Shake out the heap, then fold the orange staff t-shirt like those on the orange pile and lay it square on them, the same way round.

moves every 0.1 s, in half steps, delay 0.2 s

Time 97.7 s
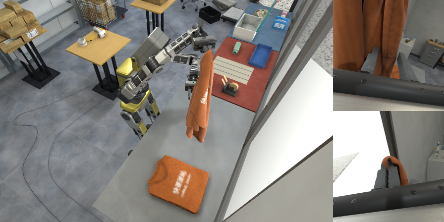C553 R556652448522500402402500478003e487689477 L545737455490500401401500510041e559761577

hold
hold
hold
hold
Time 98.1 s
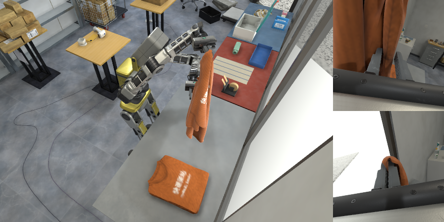C553 R556652448522500402402500478003e487689477 L545737455490500401401500510028e559761577

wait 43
L500500500500500500490
L500500500500500500490
L500500500500500500490
L500500500500500500496
hold
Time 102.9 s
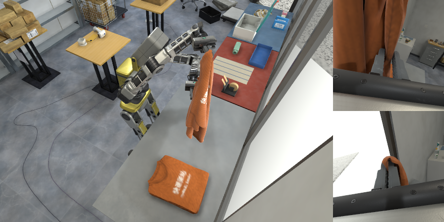C553 R556652448522500402402500478003e487689477 L545737455490500401401500510018e559761577

hold
L500500500500500500493
L500500500500500500493
L500500500500500500495
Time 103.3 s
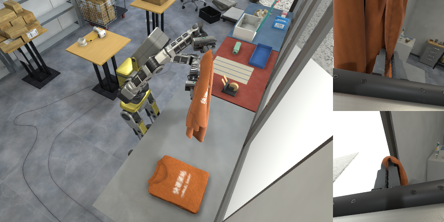C553 R556652448522500402402500478003e487689477 L545737455490500401401500510004e559761577

hold
hold
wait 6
R502500495502496499500 L500498504500498500500
R504504489502490499500 L502494508502496499500
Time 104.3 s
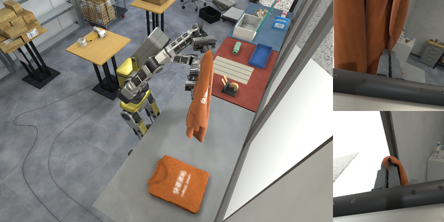C553 R556652448522500402402500478003e487689477 L545737455490500400401500510003e559761577

R504506482503484496500 L501490511506496499500
R506508477505480493500 L501488511508494498500
R510510475505476493500 L503486514508492498500
R511510474505474493500 L504486516508492498500
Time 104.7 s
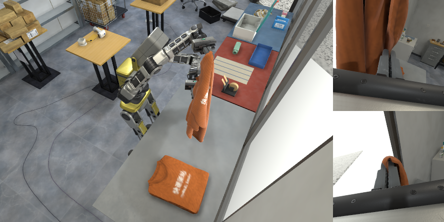C553 R557653445531501405405503469003e482684467 L545735457493503400400501507003e559760578

R511510472507472492500 L505486515507492496500
R511510474507472492500 L505484515509492495500
R513512473506472490500e465498439 L505484515510492497500
R514512475506472490500 L505484515508492498500
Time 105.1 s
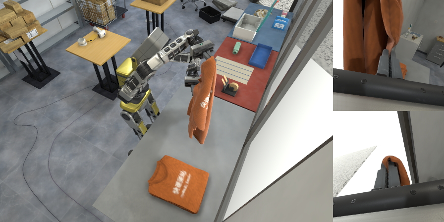C553 R560655439550503413413510451003e474682452 L546732461499509400400503501003e560757580

R513512478505472493500 L505484513508492498500
R515512477505472493500 L505482513510492497500
R515512477505472493500 L506482512510492497500
R514510479507472492500 L507482514510492497500e502470508
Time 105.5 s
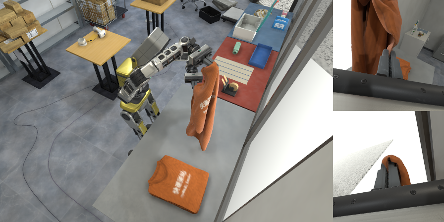C553 R563658434567503426427518434003e467684439 L548728464506516401400505495003e560751581

R515510481507472492500 L509482513508492498500e500470504
R517512480507474492500 L508482512508492498500e500470504
R515512481511480490500 L508482512510492497500e499468498
R514514479515488490500 L506482512510492497500
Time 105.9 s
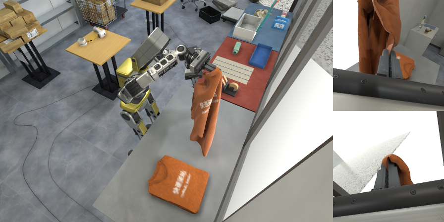C553 R566661429581502442443526422003e463689428 L549724467512523403401507489003e560744582

R514512479522496491500 L506480512507492496500
R515514477527500491500 L508480512507492496500
R515514477527502491500 L510480511510492497500
R515516477527502491500 L507480510510492497500
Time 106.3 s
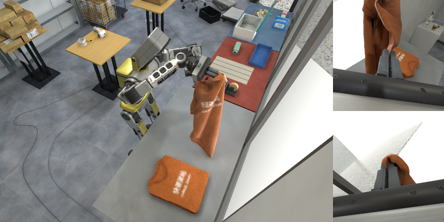C553 R569663425586503448452541423003e464693423 L551720469518529406402511484003e560739581

R514514479527502491500 L507480510508492498500
R516516478527504491500 L510480511508492498500
R516514478529504490500 L512480510509492495500
R518516478529502492500 L512480510509492495500
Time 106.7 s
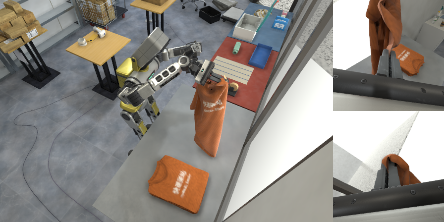C553 R573667419585508448454559434003e467695422 L553716472524535409403513479003e559733580

R516514478527502491500 L511480508508492498500
R516516478527504491500 L513478507508492498500
R518516478527504491500 L513478509507492496500
R520516477527502491500e512506501 L513478509507492496500
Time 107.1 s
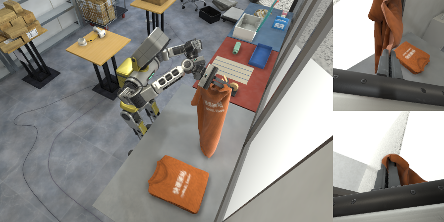C553 R577670415585513448457575450003e471698422 L556711474531540414405517474003e558727579

R519516479527502491500 L513476509510492497500
R519516479529502490500 L513476507510492497500
R520516481529502490500 L514478506508490498500
R521516480528504493500 L516478505507490496500
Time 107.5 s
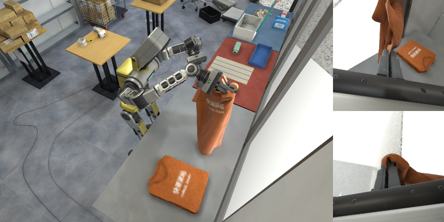C553 R581674410585519450462587468003e474700422 L559706475536545418407521470003e557721577

R521516480528504493500 L517476507509492495500
R521516480527502491500 L514474506508492498500
R522516482527502491500 L516474505508492498500
R524516481527502491500 L516476505509492495500
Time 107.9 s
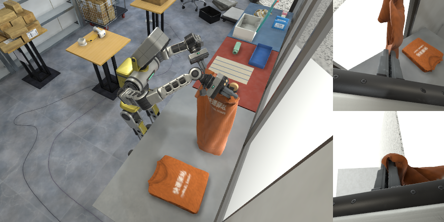C553 R586678405585524453467594489003e478703423 L562701477543549424410525466003e555716574

R525516483529502490500 L516476505509492495500
R523516484529504490500 L518474504508492498500
R525516483527504491500 L517474503508492498500
R525516483527502491500 L518474504507492496500
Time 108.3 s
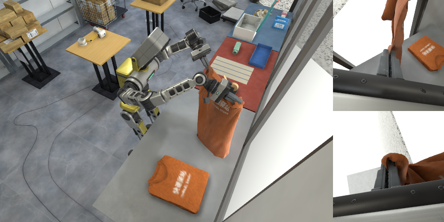C553 R591682401586528457474596510003e483705425 L566696478548553430412530462003e553710571

R522514486525502492500 L515476503507492496500
R519512488519502493500 L513480503505494497500
R514510493513502495500 L510486502504496498500
R510506493512502496500 L508488503504496498500
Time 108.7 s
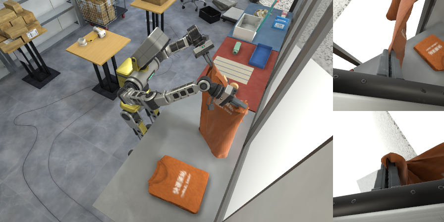C553 R596685398587530461481594529003e489707429 L569690478553557436415533459003e550706567

R507502496
R501500497 L500498500
hold
hold
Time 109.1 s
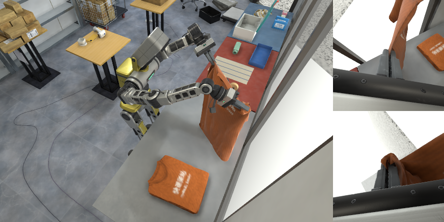C553 R598686396587531462483592536003e491708431 L571689478554557439416535458003e549704566

hold
hold
hold
R500500500
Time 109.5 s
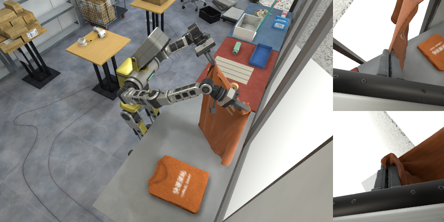C553 R598686396587531462483592536003e490708431 L571689478554557439416535458003e549704566

hold
hold
hold
hold
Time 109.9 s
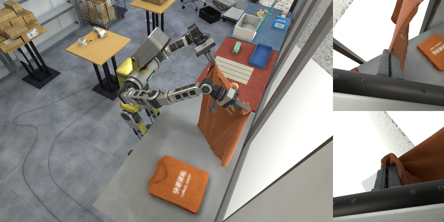C553 R598686396587531462483592535003e490708431 L571689478554557439416535458003e549704566

hold
hold
hold
hold
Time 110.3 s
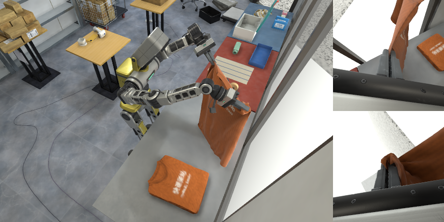C553 R598687396587531462483592535003e490708431 L571689478554557439416535458003e549704566

hold
hold
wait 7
R482480518 L483480520
R458456537 L459458539
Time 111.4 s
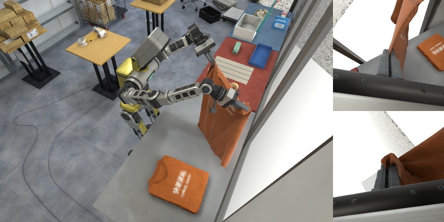C553 R598687396587531462483592535003e490708431 L571689478554557439416535458003e549704566

R416430543 L415432545
R404432535 L401430535
R488500506 L488498508
R587570485 L588570487
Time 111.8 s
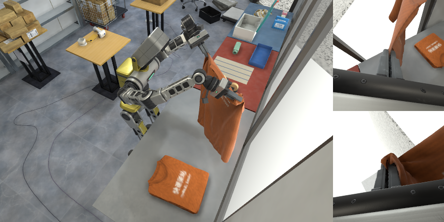C553 R583674405587530462483592535003e478702424 L556676487555557438416535458003e543696568

R549536495 L549532495
R433446514 L433444514
R435450504 L435458508
R552544487 L551546490
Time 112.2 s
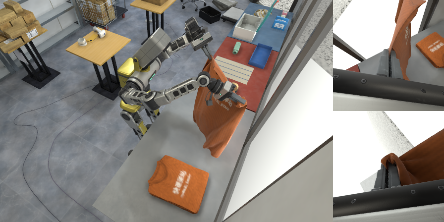C553 R587677405587532462482592535003e480703424 L560679487554558439416534458003e544697569

R583560491 L582554490
R484482508 L484476508
R431442506 L433446509
R496492493 L496496496
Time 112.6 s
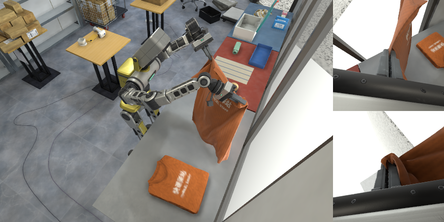C553 R592680404587532462481592535003e482704425 L565681486553558439415533458003e545699569

R574546487 L573542485
R570542487 L570538487
R514506493 L514508493
hold
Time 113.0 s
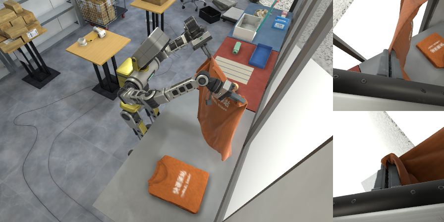C553 R597683402587532462482592536003e488705430 L570685484554558439416534458003e547702569

hold
hold
hold
hold
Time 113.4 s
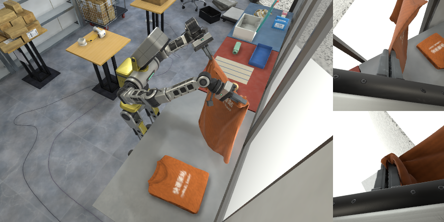C553 R596682402587531462483592536003e488705430 L569684484554558439416535458003e548702569

L496496502
R499498498 L497496504
hold
hold
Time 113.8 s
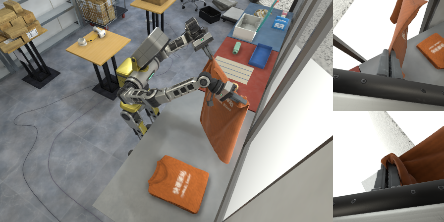C553 R595681402587531462483592535003e488705430 L568683484554557439416535458003e547702569

hold
hold
hold
hold
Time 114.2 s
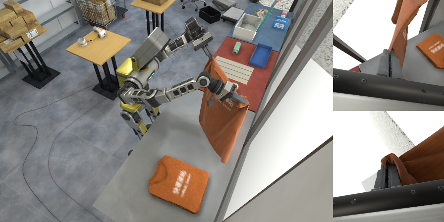C553 R595681402587531462483592536003e488705430 L568683484554557439416535458003e547702569

B499500503
B499500515
R498498501 B500500532
R503498505 B500500548
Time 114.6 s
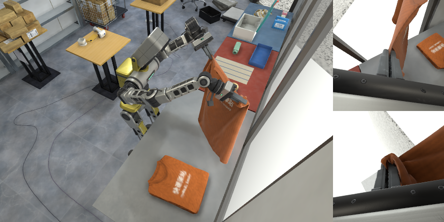C553 R597681404588531464482592535003e489705431 L568683486556557440417535457003e546702571

B500500556
R503500505 L500498504 B500500556
B500500548
R498500496 B500500535
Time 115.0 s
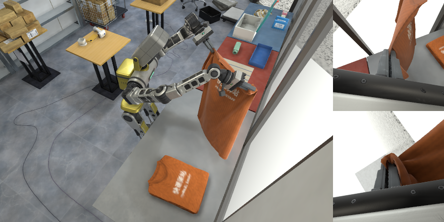C553 R615681430593531478477592532003e504705439 L573683506564557449425535444003e538702586

B500500517
R496500493 L498500496
B500500500
B500500502
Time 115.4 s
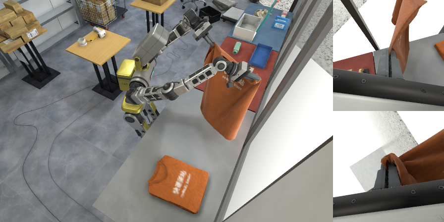C553 R620681441594531484475592530003e510705442 L574683514568557454429535439003e534702591

B500500505
B500500507
B500500508
B500500509
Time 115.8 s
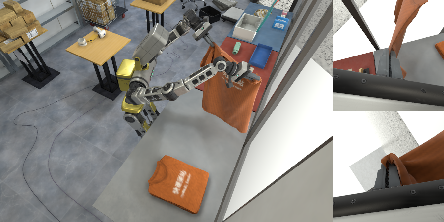C553 R621681443594531486474592530003e511705442 L574683515568557455430535438003e533702592

L500500500 B500500510
B500500511
B500500513
B500500514
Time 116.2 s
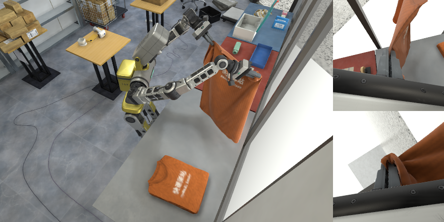C553 R624681448594531489473592529003e513705444 L574683519570557457431535436003e531702595

B500500514
B500500515
B500500516
B500500516
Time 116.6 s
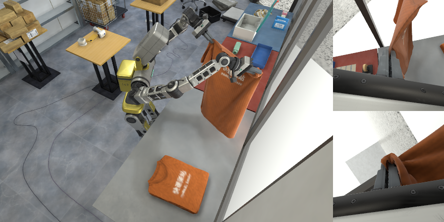C553 R627681456595531493472592528003e517705447 L574683525571557460434535433003e528702598

B500500517
B500500517
B500500517
B500500517
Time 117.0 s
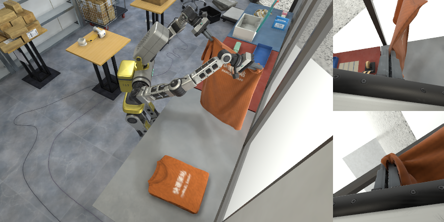C553 R630681465595531498471592526003e521705451 L574683531573557464438535430003e524702602

B500500517
B500500517
B500500517
B500500516
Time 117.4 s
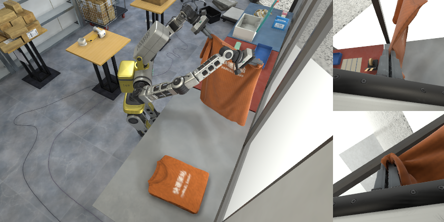C553 R633681475595531503469592525003e525705454 L574683538575557468442535427003e520702606

B500500515
B500500514
B500500514
B500500513
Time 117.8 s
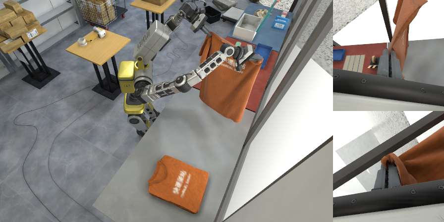C553 R636681483595531507468592523003e528705458 L573683543577557471445535424003e516702609

B500500512
B500500510
B500500509
B500500508
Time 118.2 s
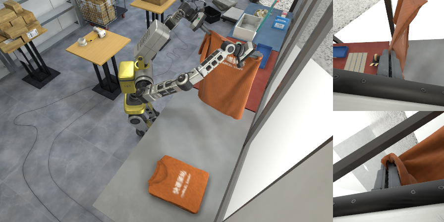C553 R637681490594531511467592522003e531705461 L572683548578557474448535422003e512702611

B500500507
B500500505
B500500503
B500500502
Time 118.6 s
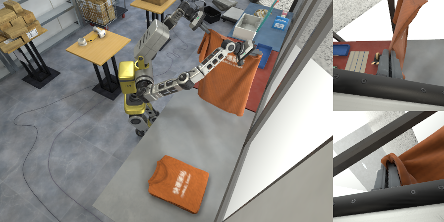C553 R638681494594531513467592521003e532705463 L572683551578557476450535421003e511702612

hold
hold
hold
hold
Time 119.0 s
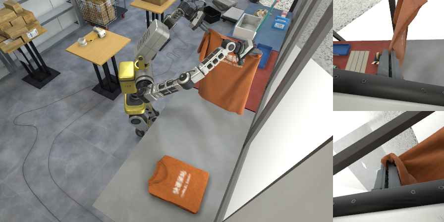C553 R638681495594531513467592521003e532705463 L572683551578557476450535421003e510702613

hold
hold
hold
hold
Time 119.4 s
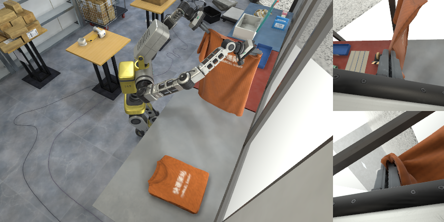C553 R638681495594531513467592521003e532705463 L572683551578557476450535421003e510702613

hold
hold
hold
hold
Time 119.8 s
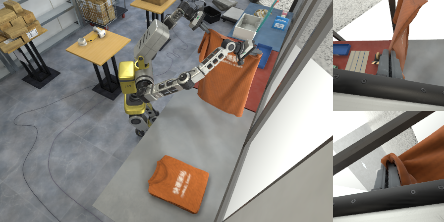C553 R638681495594531513467592521003e532705463 L572683551578557476450535421003e510702613

hold
hold
hold
hold
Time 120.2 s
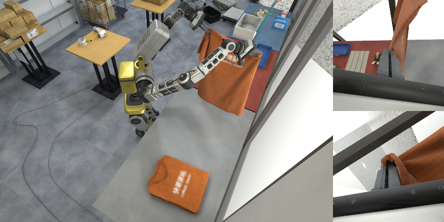C553 R638681495594531513467592521003e532705463 L572683551578557476450535421003e510702613

hold
hold
hold
hold
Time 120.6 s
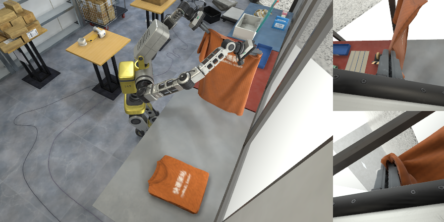C553 R638681495594531513467592521003e532705463 L572683551578557476450535421003e510702613

hold
hold
hold
hold
